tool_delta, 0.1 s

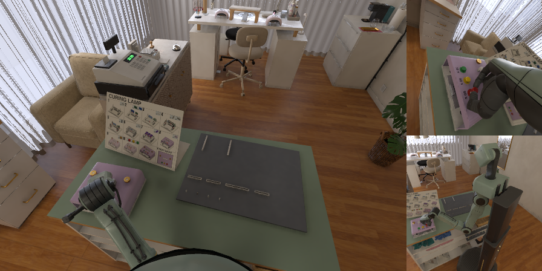R -372 713 358, -2 100 5, -55 -5 83, 4, tips 22 38 128, 24 70 130, 8 54 76, -13 51 68. Base. Camera 816, 0 72 70, 100 0 0

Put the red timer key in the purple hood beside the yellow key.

R500501505500501500496t501506498i501495498m500500500r500500500 B500500500
